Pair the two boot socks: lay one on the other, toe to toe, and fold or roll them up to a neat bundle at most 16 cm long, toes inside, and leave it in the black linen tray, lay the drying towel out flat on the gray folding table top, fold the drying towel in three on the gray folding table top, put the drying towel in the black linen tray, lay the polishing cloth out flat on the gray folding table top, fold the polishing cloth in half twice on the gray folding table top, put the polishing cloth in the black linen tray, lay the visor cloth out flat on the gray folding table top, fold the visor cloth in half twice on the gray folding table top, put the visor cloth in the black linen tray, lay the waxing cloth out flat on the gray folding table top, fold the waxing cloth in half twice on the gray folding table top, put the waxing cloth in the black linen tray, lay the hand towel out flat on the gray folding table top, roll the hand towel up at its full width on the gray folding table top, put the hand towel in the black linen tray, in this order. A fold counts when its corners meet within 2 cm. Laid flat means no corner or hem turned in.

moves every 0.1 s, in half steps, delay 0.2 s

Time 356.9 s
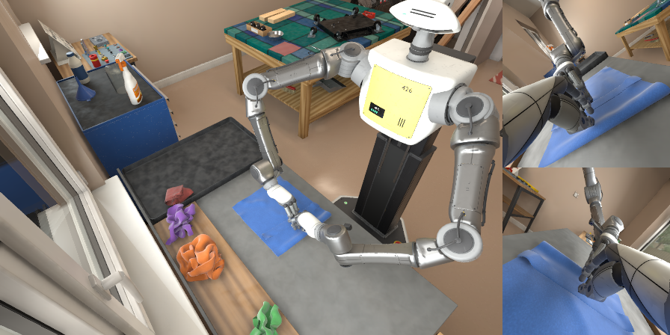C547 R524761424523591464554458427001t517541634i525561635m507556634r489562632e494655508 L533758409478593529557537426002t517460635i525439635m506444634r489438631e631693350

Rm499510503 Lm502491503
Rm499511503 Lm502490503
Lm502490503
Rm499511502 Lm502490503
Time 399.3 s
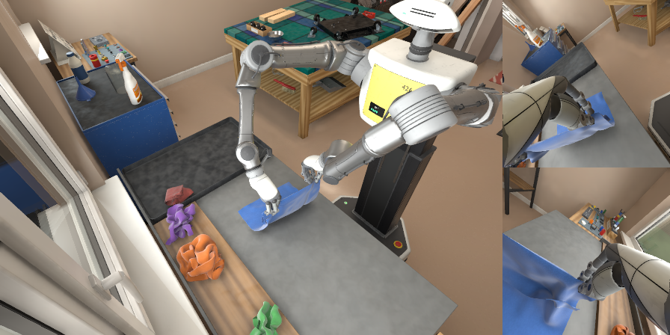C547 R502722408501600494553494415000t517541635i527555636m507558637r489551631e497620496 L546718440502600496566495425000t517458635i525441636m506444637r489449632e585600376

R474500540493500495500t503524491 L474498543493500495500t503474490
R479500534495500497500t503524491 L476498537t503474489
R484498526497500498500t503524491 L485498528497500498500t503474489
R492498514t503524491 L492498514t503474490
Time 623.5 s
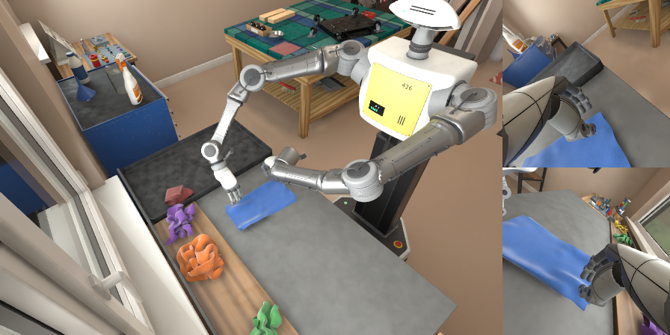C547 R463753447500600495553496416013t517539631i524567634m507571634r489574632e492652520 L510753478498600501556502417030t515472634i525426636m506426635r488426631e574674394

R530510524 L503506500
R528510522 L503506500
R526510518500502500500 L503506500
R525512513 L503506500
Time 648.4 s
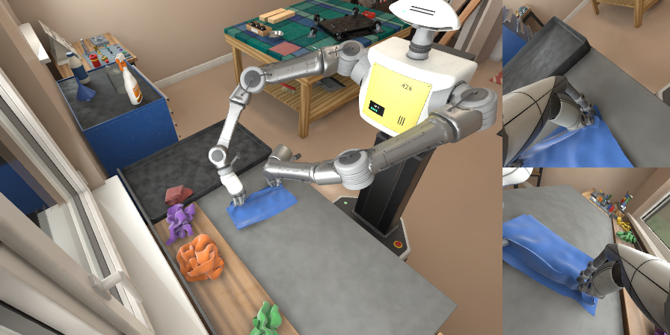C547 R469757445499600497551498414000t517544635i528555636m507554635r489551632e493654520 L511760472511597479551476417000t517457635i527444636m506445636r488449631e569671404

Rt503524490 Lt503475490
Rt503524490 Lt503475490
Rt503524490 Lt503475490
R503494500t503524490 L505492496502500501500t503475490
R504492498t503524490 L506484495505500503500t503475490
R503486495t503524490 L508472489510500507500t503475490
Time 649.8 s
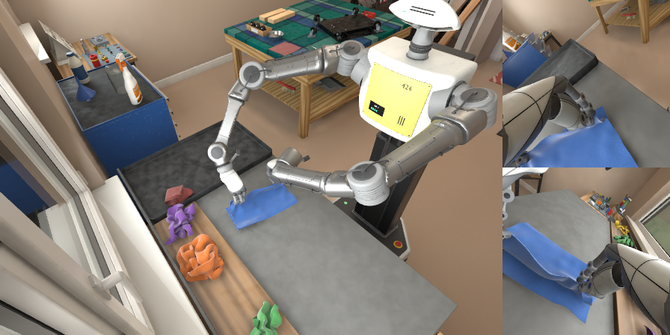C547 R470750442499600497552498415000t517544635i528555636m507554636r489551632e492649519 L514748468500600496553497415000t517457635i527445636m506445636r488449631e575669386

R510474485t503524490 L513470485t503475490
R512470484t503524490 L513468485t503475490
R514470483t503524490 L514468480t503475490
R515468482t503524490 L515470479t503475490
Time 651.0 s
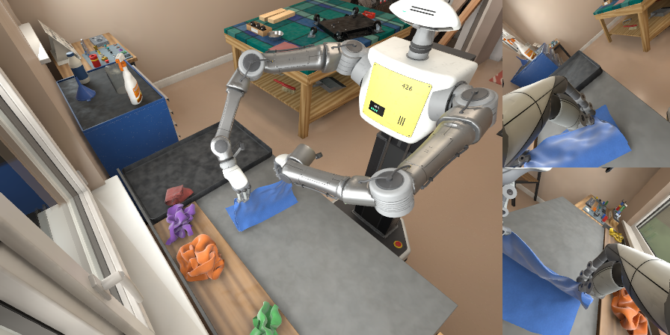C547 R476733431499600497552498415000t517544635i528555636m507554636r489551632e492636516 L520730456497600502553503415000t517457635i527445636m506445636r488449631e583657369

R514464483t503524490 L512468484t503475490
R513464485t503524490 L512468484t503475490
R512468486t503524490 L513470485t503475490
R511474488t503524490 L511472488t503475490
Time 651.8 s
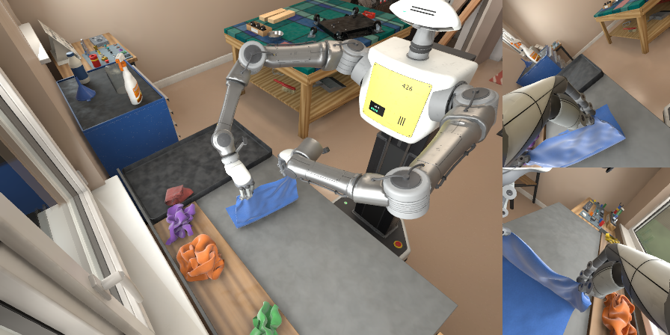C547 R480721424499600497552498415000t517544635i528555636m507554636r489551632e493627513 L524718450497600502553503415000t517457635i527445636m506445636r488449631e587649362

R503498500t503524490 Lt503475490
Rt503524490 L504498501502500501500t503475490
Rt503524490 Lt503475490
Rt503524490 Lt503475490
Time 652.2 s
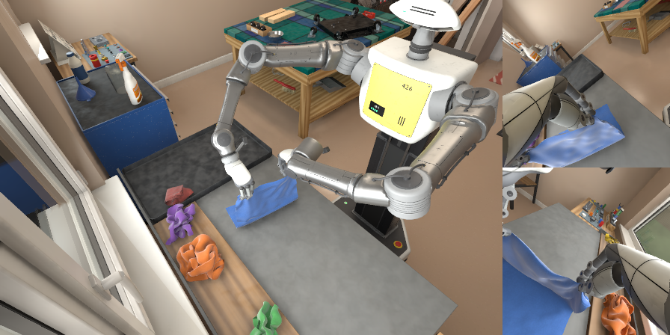C547 R480720424499600497552498415000t517544635i528555636m507554636r489551632e493627513 L524718450497600502553503415000t517457635i527445636m506445636r488449631e587649362

Rt503524490 Lt503475490
Rt503524490 Lt503475490
Rt503524490 Lt503475490
Rt503524490 Lt503475490
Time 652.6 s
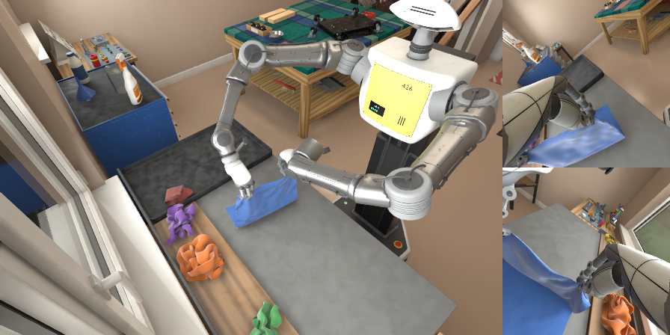C547 R480720424499600497552498415000t517544635i528555636m507554636r489551632e493627513 L524718450497600503553504415000t517457635i527445636m506445636r488449631e588649361

Rt503524490 Lt503475490
Rt503524490 Lt503475490
Rt503524490 Lt503475490
Rt503524490 L503498500t503475490
R505502496t503524490 L503500495t503475490
R509508491t503524490 L508502489t503475490
R510514485502502501500t503524490 L512508484500502500500t503475490
R510518482t503524490 L511512481t503475490
R510522485500502500500t503524490 L511514481500502500500t503475490
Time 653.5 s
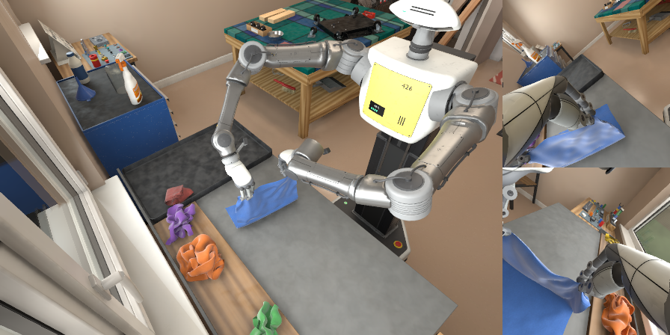C547 R481721423499600497552498415000t517544635i528555636m507554636r489551632e493627512 L525718449497600503553504415000t517457635i527445636m506445636r488449631e588650361

R512522486500502500500t503524490 L512516484500502500500t503475490
R511522488500502500500t503524490 L511518488t503475490
R507524490499502502500t503524490 L509520491t503475490
R507524490t503524490 L509524491t503475490
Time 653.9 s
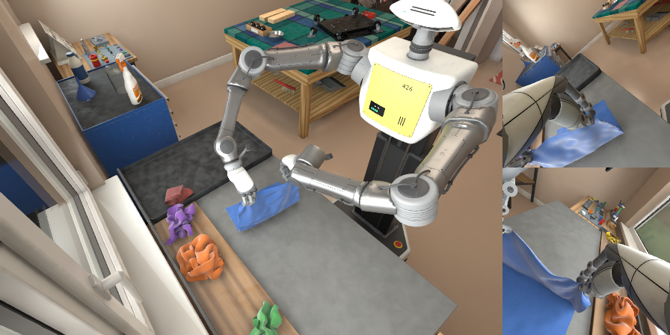C547 R482726420499600497551498414000t517544635i528555636m507554636r489551632e493631509 L526721445497600503551504414000t517457635i527445636m506445636r488449631e591653358

R507524490t503524490 L507528493t503475490
R504524498498500499500t503524490 L503524500498500499500t503475490
R500522507497500498500t503524490 L500522507497500498500t503475490
R494520515496500499500t503524490 L494520515496500499500t503475490
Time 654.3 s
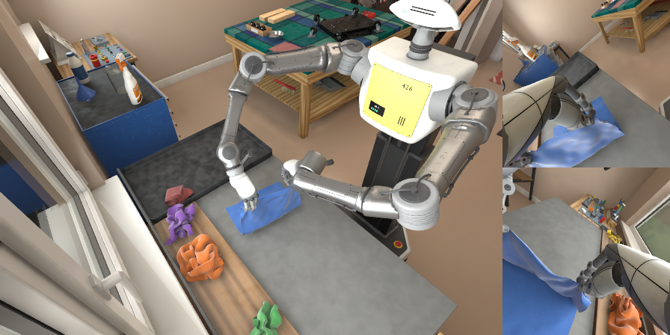C547 R483732418499600497550498413000t517544635i528555636m507554636r489551632e493635507 L528727443497600503551504414000t517457635i527445636m506445636r488449631e593656358

R492518521494500498500t503524490 L492520521494500498500t503475490
R492516521495500497500t503524490 L491518523494500498500t503475490
R494518523495500497500t503524490 L491516523494500498500t503475490
R493518520494500498500t503524490 L491516520494500498500t503475490
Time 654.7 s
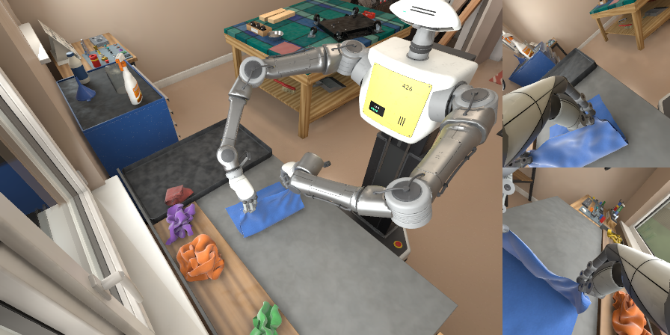C547 R482737420500600494550495414000t517544635i528555636m507554636r489551632e492640510 L526732446499600500551500414000t517457635i527445636m506445636r488449631e589658361

R492518519494500498500t503524490 L492518519495500497500t503475490
R491516520495502497500t503524490 L493518520495500497500t503475490
R492514519495502497500t503524490 L493518520494500498500t503475490
R492516519494500498500t503524490 L493518520494500498500t503475490
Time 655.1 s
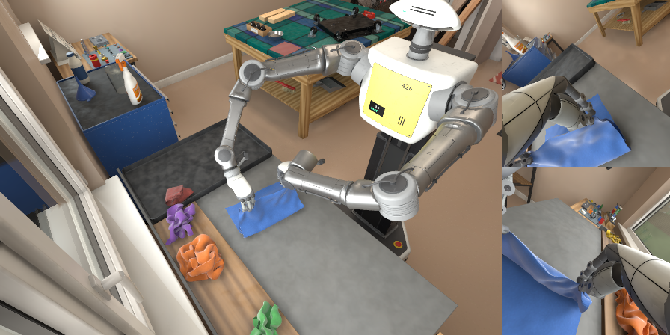C547 R480741424503599490550490414000t517544635i528555636m507554636r489551632e492646514 L524736450502600496551496414000t517457635i527445636m506445636r488449631e584659368

R493516517494500498500t503524490 L494518523494500498500t503475490
R493516517494500498500t503524490 L493518520494500498500t503475490
R495518518495500497500t503524490 L490518518494500498500t503475490
R495518518493500495500t503524490 L492518519494500498500t503475490
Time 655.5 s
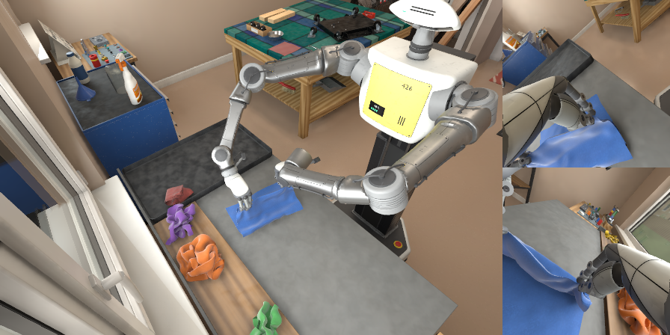C547 R477745428505599486549485414000t517544635i528555636m507554636r489551632e492651518 L522740455504600491551491414000t517457635i527445636m506445636r488449631e580660374

R495516518492500497500t503524490 L492518519494500498500t503475490
R493516520494500498500t503524490 L492518519494500498500t503475490
R495516518495500497500t503524490 L493518520494500498500t503475490
R493518517495500497500t503524490e505526496 L493516520494500498500t503475490
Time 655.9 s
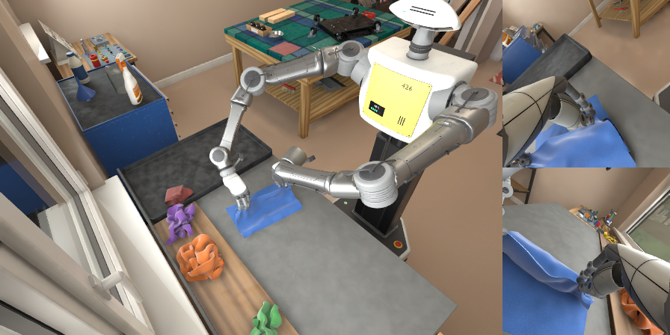C547 R476749432508598481549480415000t517544635i528555636m507554636r489551632e493657521 L519745458506599487550486415000t517457635i527445636m506445636r488449631e576662381

R491518516494500498500t503524490 L492516519495500497500t503475490
R492518519494500498500t503524490 L492516519495500497500t503475490
R493518520495500497500t503524490 L492518519494500498500t503475490
R495516518495500497500t503524490 L492518521494500498500t503475490
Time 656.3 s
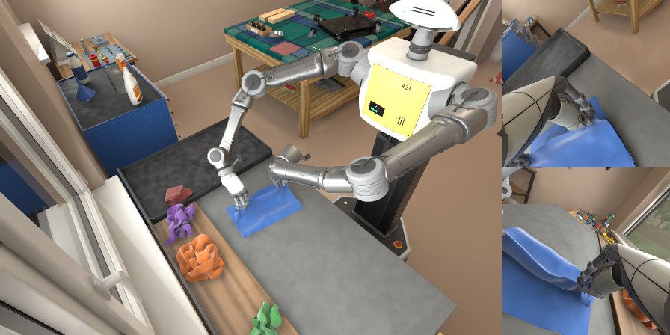C547 R473753435510597477548475416000t517544635i528555636m507554636r489551632e494661523 L517749462509598483550481415000t517457635i527445636m506445636r488449631e573664388

R495516518494500498500t503524490 L492516521494500498500t503475490
R493516520494500498500t503524490 L493518520494500498500t503475490
R495516518495500497500t503524490 L493518517494500498500t503475490
R494518515497500498500t503524490 L493520517496500499500t503475490
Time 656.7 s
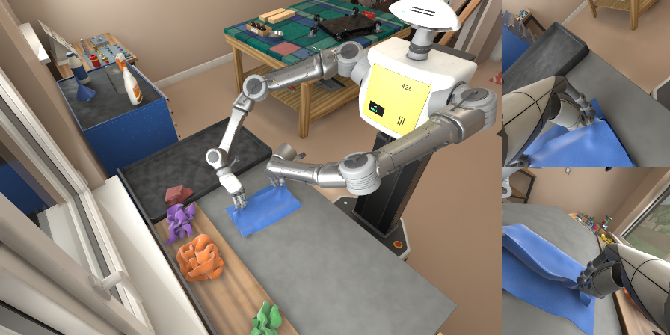C547 R471757439512596473548471417000t517544635i528555636m507554636r489551632e495667524 L514753467511597479549476416000t517457635i527445636m506445636r488449631e570666396

R492518514497500498500t503524490 L495520518496500499500t503475490
R496514512497500498500t503524490 L498518513t503475490
R498510510t503524490 L499512509498500499500t503475490
R499504504t503524490 Lt503475490
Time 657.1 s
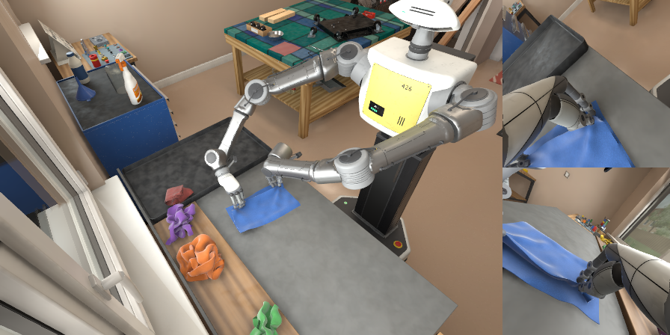C547 R469761442515594470547467418000t517544635i528555636m507554636r489551632e497672524 L512758470513596475549472417000t517457635i527445636m506445636r488449631e568669404

Rt503524490 Lt503475490
Rt503524490 Lt503475490
Rt503524490 L503498500t503475490
Rt503524490 Lt503475490
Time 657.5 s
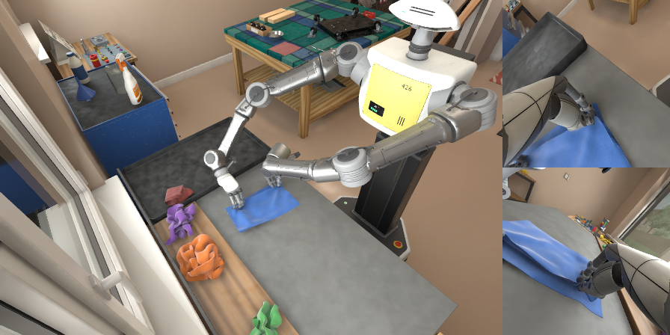C547 R468763444515594469547466419000t517544635i528555636m507554636r489551632e498674523 L512760472514596474549471418000t517457635i527445636m506445636r488449631e568671406

R503496502t502522491i494487495m499494497r500502500 Lt503477491i495514495m500506497r500499501
R502496504t501510495i496496498m500502498r500509501 L502496501t501489495i497504498m500498499r500492501
R502496504t499494499i499511500m500513500r500514501 L500494503500500503500t499505499i499488501m500488500r500483501
R502494504502500501500t498486499i500516500m500516500r500516500 L500492503t498513499i499484500m500484500r500481500
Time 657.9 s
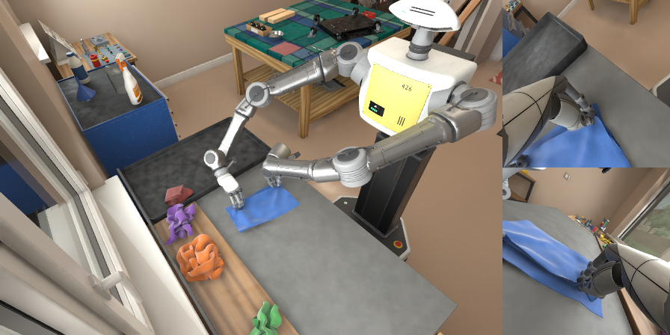C547 R468762444515594469547466419000t517544635i526556636m506555636r489552631e498674523 L512760472514596474549471418000t517458635i526444636m507445636r488448631e568671406

R501494506t497484500i499518498m500517500r500510499 L502492501502500501500t497516500i499481500m500485500
R501492506502500501500t498489501i499511499m500508500r500509499 L502494501t498511500i499491499m500492500r500493499
R502492504502500501500 L502494504502500501500m500498500
R502492504i501500500r500504500 L502494504
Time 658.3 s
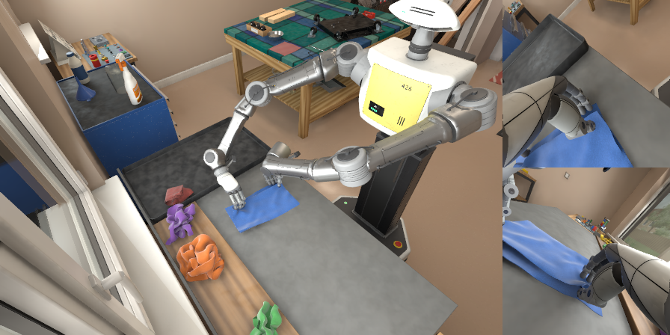C547 R468762445515594470547467418025t515530634i525572635m507572635r489568631e498673524 L511759472513596475549472417026t515470634i525427636m507428635r488428632e568670406

R502492504502500501500i500499500 L500494503502500501500
R502492504i500499500 L500494503
R500492503502500501500 L502492504502500501500
R501492506 L502492504
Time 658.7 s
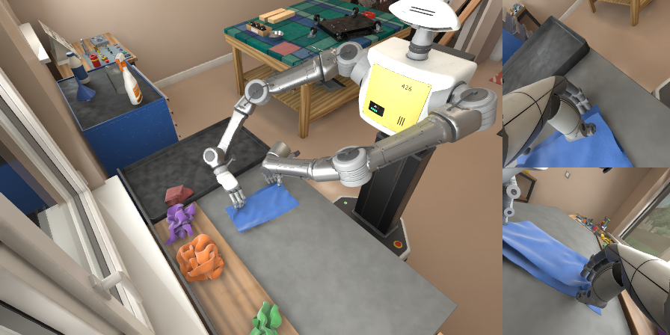C547 R467761446514595471547468418029t515528635i525573635m507573635r489573631e497672525 L511758473512596476549473417028t515472634i524427635m507427635r488427631e568670406

R502492504 L502494501502500501500
R503494502 L502496501
hold
hold
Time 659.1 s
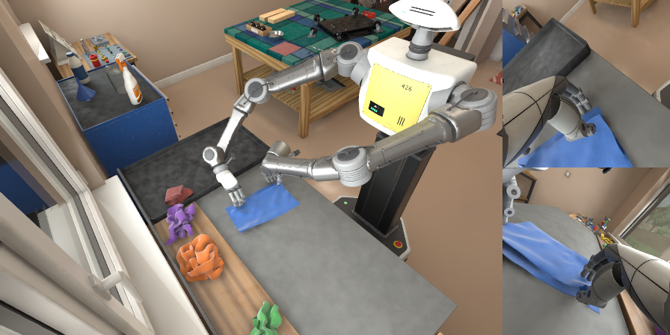C547 R467760447514595472548468418028t515528635i525573635m507573635r489573631e497671526 L510757474512597477549474417028t515472634i524427635m507428635r488427631e568670406

R503490502503500502500 L503492502502500501500
R502484504507500505500 L501484506505500503500
R501476506508500506500 L501478506508500506500
R501474506511500505500 L501478506513500506500
R497474505513500506500 L500478503513500506500
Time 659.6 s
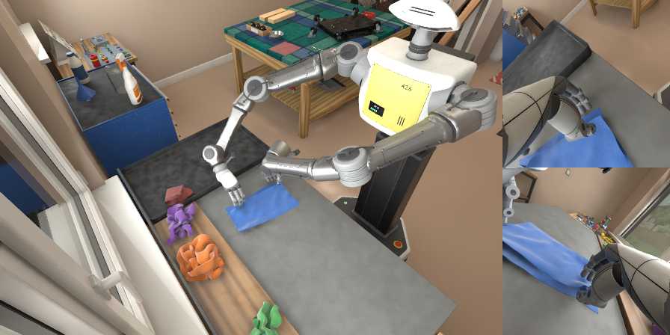C547 R467759447512596474548471417028t515528635i525573635m507573635r489573631e496668527 L510756474511597479549476416028t515472634i524427635m507428635r488427631e568669405

R493478503513500506500 L501480498513500506500
R487484501511500508500 L504484498513500506500
R482486495510500507500 L505486496513500506500
R476488488511500505500 L504486498510500507500
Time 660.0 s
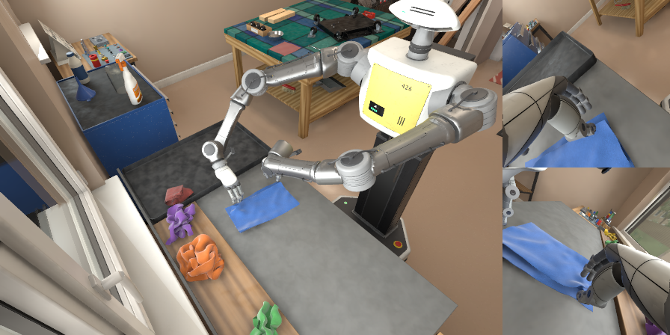C547 R465754449508598482549480415028t515528635i525573635m507573635r489573631e494661528 L509752475506599487550486415028t515472634i524427635m507428635r488427631e570669400

R473488486511500505500 L504488498510500507500
R476490486511500505500 L504494498509500504500
R481494489507500505500 L504496498508500503500
R493496493503500502500
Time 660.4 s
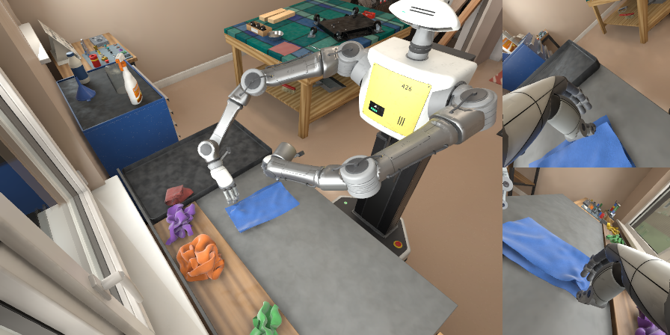C547 R460752447504599489550489414028t515528635i525573635m507573635r489573631e493658522 L509749475501600495551495414028t515472634i524427635m507428635r488427631e572671395

R500496497 L504498501
R503496500
hold
hold
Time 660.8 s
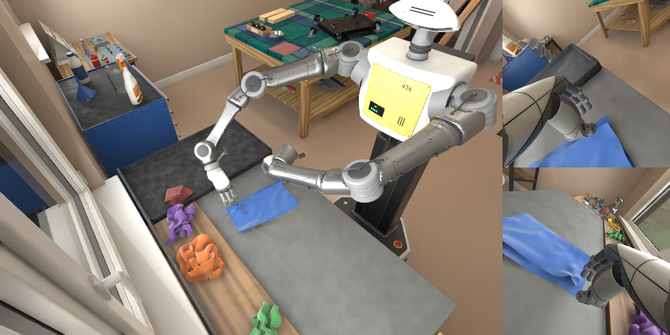C547 R457752445502600492550492414028t515528635i525573635m507573635r489573631e494659518 L510749475500600498551499414028t515472634i524427635m507428635r488427631e573672393

hold
hold
R507498500502508501500t500497499i500503500m500503500r500504500 L505498496t500503500i500498500m500497500r500497500
R510496500502516501500t499494499i500507500m500507500r500507500 L507498493
R514494498502526501500t499491499i500510500m500510500r500510500 L510498490502500501500
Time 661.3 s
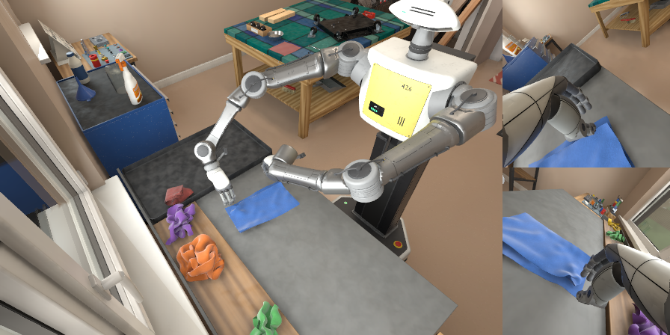C547 R456752445502600493549493413028t515528635i525573635m507573635r489573631e494659518 L510749475500600498551498414028t515472634i524427635m507427635r488427631e573672393

R515492496502534501500t499492500i500509500m500508500r500508500 L509498487
R518494495500536500500 L509498484503500502500
R518494495500538500500i500502500e497480525 L510498485
R518494495502538501500 L510500485502500501500
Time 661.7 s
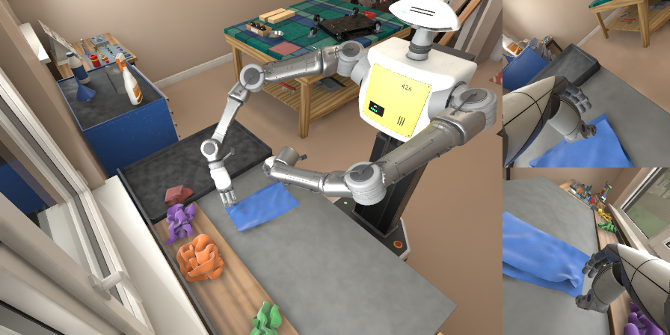C547 R459751445500600494531494405048t513519634i525583635m507583635r489584631e493654524 L511749472499600499551500414033t514474634i524425635m507425635r488424631e574672390

R515494496502536501500 L510500485502500501500
R515496496502536501500 L510498485
R515496496502536501500 L510498485502500501500
R515496496502538501500 L509500487503500502500
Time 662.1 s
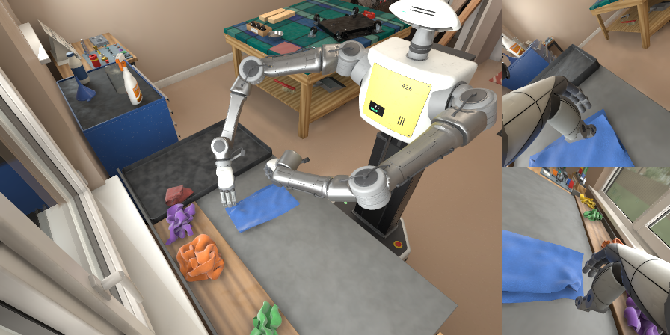C547 R462751444498600495504496400050t513518634i525584635m507584635r489584631e492649530 L512749469498600501551502414033t514474634i524425635m507425635r488424631e577673387

R514496498502538501500 L509500487
R515496496500536500500 L509498487
R514498498499536502500 L509498487
R514500498499536502500 L511500488
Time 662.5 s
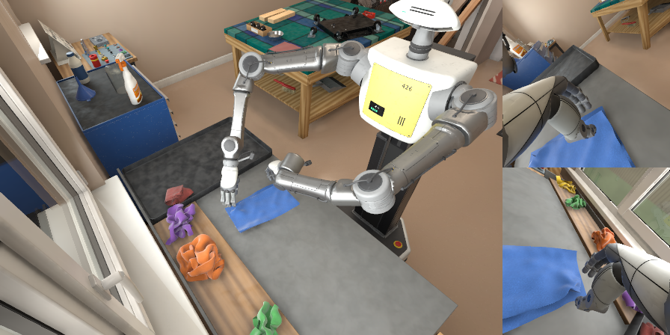C547 R464750443497600497476497403050t513518634i525584635m507584635r489584631e492646533 L514749467497600502551503414033t514474634i524425635m507425635r488424631e579674383

R512500496502536501500 L511502488
R512500496502536501500 L509502487
R513500495500536500500 L509502484
R512502496500536500500 L509500487
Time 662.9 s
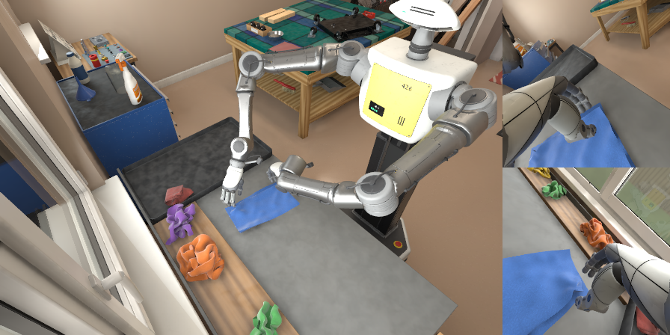C547 R467751442496600498451497413050t513518634i525584635m507584635r489584631e492645534 L515750464497600502551503414033t514474634i524425635m507425635r488424631e580674381

R511504495502538501500e498504474 L511500488
R512504496502538501500 L511502488
R511504495502536501500 L509504487
R511506495502536501500 L510504490
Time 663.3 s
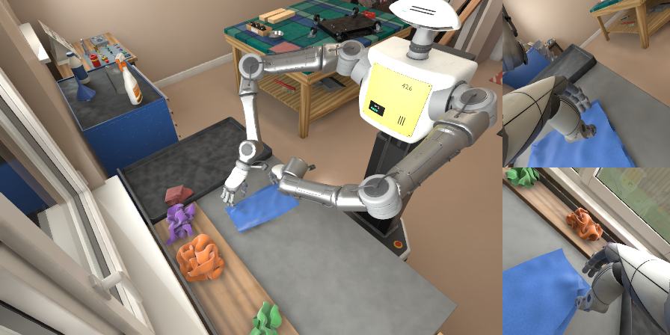C547 R469752442496600499429497430050t513518634i525584635m507584635r489584631e492646531 L517750461497600502551503414033t514474634i524425635m507425635r488424631e582674378

R510506497500536500500 L507502493
R510506497500538500500e499514467 L507504493
R508506499502538501500 L507504493
R507506497502536501500 L506504495
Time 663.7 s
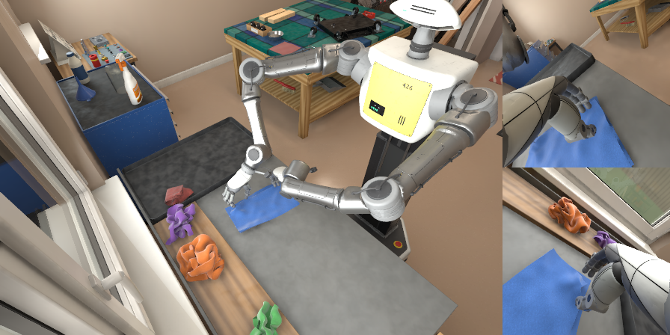C547 R470753441497600500412497452050t513518634i525584635m507584635r489584631e492649527 L518752459497600502551503414033t514474634i524425635m507425635r488424631e584675377

R505504496502534501500 L505504496
R506508499502530501500 L504508498
R506510499502524501500e504512471 L504508498
R503514500 L503512500
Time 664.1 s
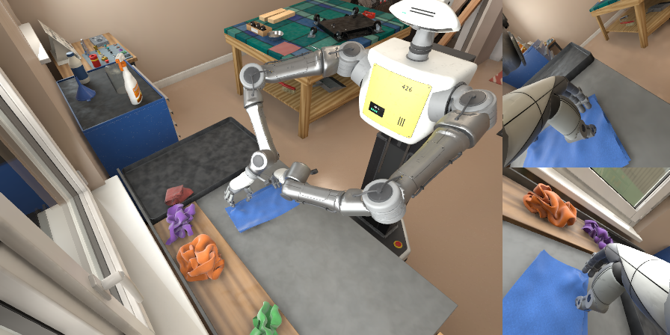C547 R471755440497600501403497476050t513518634i525584635m507584635r489584631e492652521 L519753458497600502551503414033t514474634i524425635m507425635r488424631e584676376

R503518500500504500500 L503516500
R503524500 L503520500
R501524498 L503520502
R503522500 L504518501
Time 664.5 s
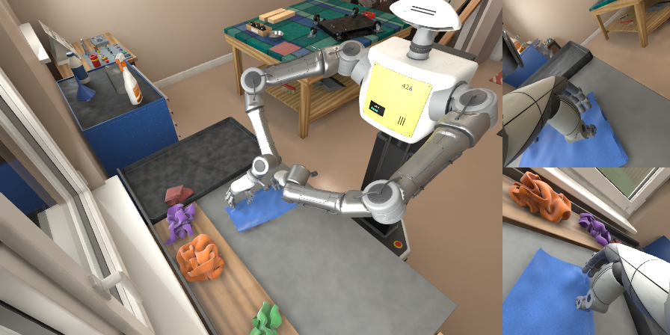C547 R471759440497600502401497485050t513518634i525584635m507584635r489584631e493655518 L519757458497600502551503414033t514474634i524425635m507425635r488424631e585678377

R503516500 L503512500
L503504500
Rm500501501
hold
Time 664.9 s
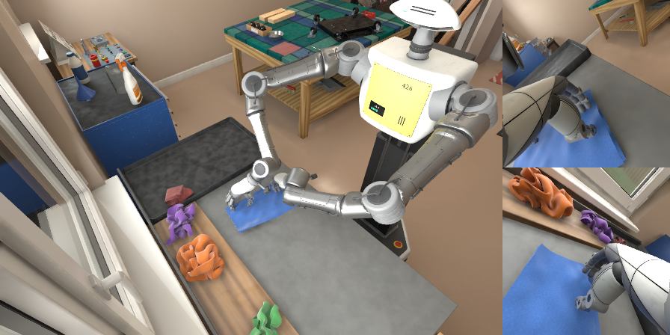C547 R471762440497600502401497484050t513518634i525584635m507584634r489584631e494659517 L519760458497600502551503414033t514474634i524425635m507425635r488424631e586681378

R503498500
hold
R503498500 L503498500
R503502500 L503502500
L503504500
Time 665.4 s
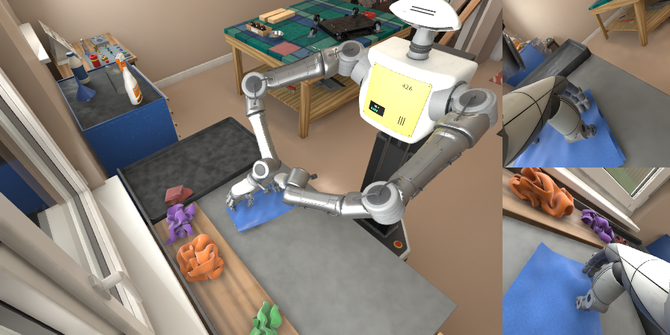C547 R471763440497600502401497484050t513518634i525584635m507584635r489584631e494659517 L519760458497600502551503414033t514474634i524425635m507425635r488424631e586681378

R503502500 L503504500
R503504500
R503504500 L503504500i501499500
R503504500
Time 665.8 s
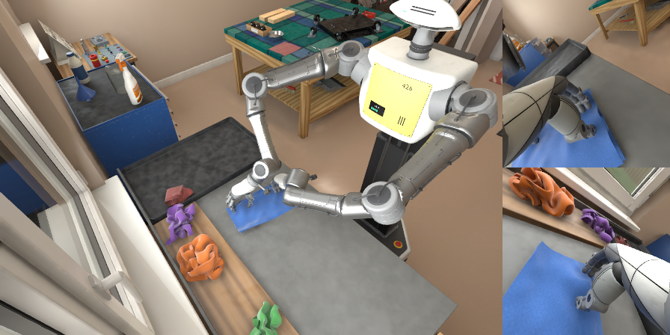C547 R471764440497600502401497484050t513518634i525584635m507584635r489584631e494660516 L519761458497600502551503414033t514475634i524425635m507425635r488424631e586682379

hold
Lt500499500
Rt500499500
hold
Rt500499501
Li500498501
hold
R503504500500500500500 Lt500499501
hold
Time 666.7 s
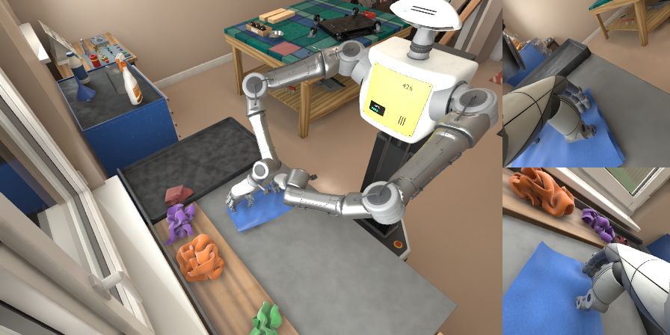C547 R471764440497600502401498484050t513518634i525584635m507584635r489584631e494660516 L519761458497600502551503414033t514474634i525425635m507425635r488424631e586682379

R503502500t500499500 L503502500
Li500498500
Rm500499500
Lt500500499
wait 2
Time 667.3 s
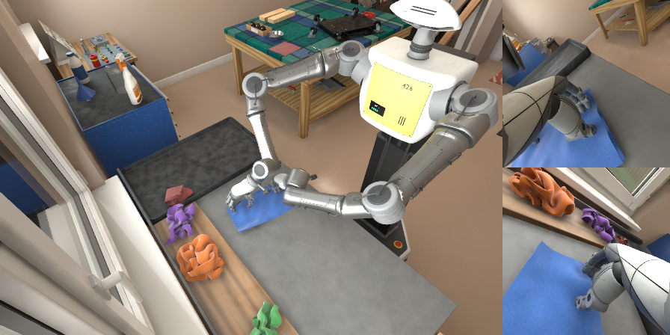C547 R471764440498600502401498484050t513518634i525584635m507584635r489584631e494660516 L519761458497600502551503414033t514474634i525424635m507425635r488424631e586682379

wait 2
R503502500501500498500m499500500 L503502500502500501500
Rt500499499 L503504500
R503502500501500498500 L503504500502500501500
Rm500501500
R502504501t500499500 L503502500
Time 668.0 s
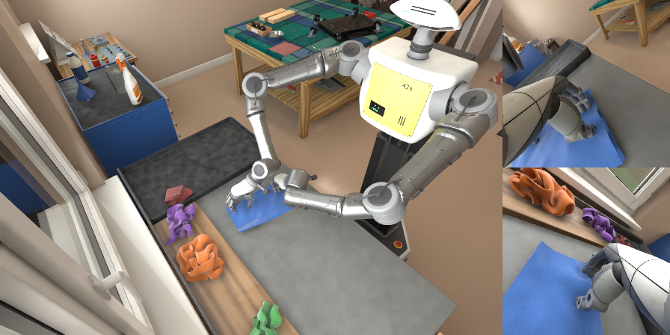C547 R471764440499600502401499484050t513518634i525584635m506584635r489584631e494660516 L519761458497600503551504414034t514474634i525425635m507425635r488424631e587683378

Rt500500501m501501500
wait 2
Li501498501
Ri501500501
R504502501 L503504500498500499500
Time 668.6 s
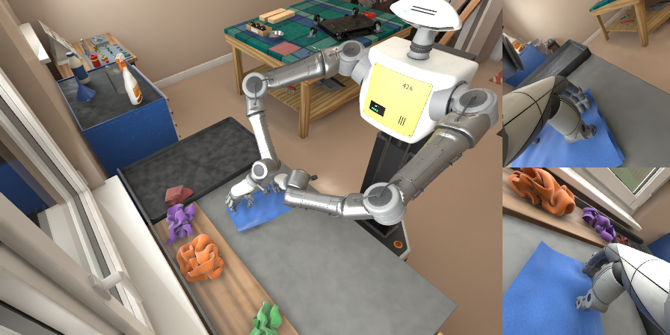C547 R471764440499600502401499485050t513517634i525584635m507584635r489584631e494660516 L519761458497600503551505414034t514474634i525424635m507425635r488424631e587683378

Li500498500
Lt500499501
R503504500
L504502501
hold
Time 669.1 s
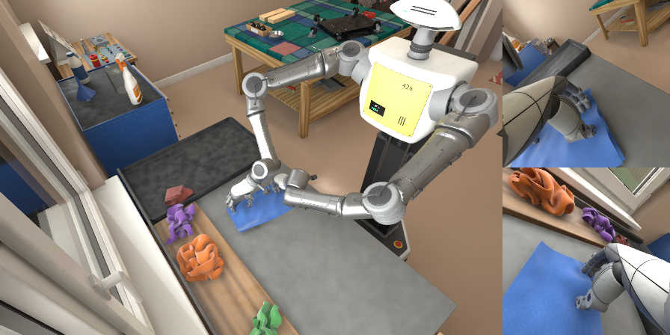C547 R471764440499600502401499485050t513518634i525584636m507584635r489584631e494660516 L519761458497600503551504414034t514474634i525424635m507425635r488424631e586683379

hold
Ri500500499
Rt500500499 L503504500t500500499
Rt500497499i500503499m500503500r500503500 Lt500502499i500497500m500498500r500498500
R502502501t499493500i500508500m500507501r500506500 L502502501t499506499i500493500m500494500r500495500
R500502500t498488500i500512500m499512501r500509500 L502502504t498511499i500488500m500491500r500492500
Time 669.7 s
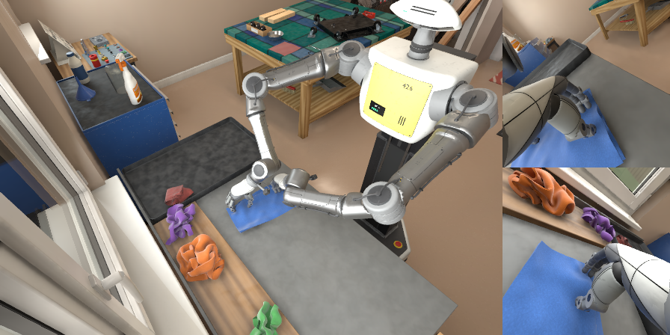C547 R471764440499600502401499485050t513517634i525584635m507584635r489584631e494660516 L519761458497600502551504414033t515474634i525424635m507425635r488424631e586682379

Rt497484500i500516500m499517501r500511500 L502502504t498515500i500483500m500489500r500490500
R500502500t497483499i499517499m499519500r500510500 L502502504t497518499i500481499m500489500r500489500
R497502500t498486498i499512499m500516499 L500502503t497521499i500479499m500489500r500489500
Rt499495499i500501500m500512499 Lt497520498i500484498m500489500r500491500
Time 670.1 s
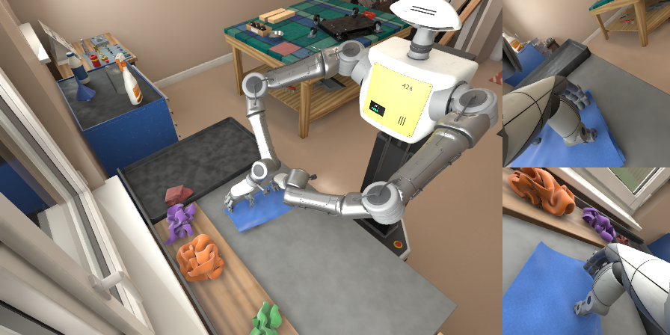C547 R471764440499600503401499484076t511504634i525599635m506595635r489596631e494660516 L519761459497600503551504414053t513482633i525412635m507414635r488414631e586682379

R498502499500500500500t500502501m501506500 L502502501t498515499i500493500m500491500
R498502499t501510502i500493502m501496501r500497500 L503502502t499508500i500503501m500498500r500499500
Rt501514502i500492502m501492501 L503502502t500494501i500509502m500504500r500504500
R500500500t501514501i500492501 L503502502t501486501i500511501m500507500r500506500
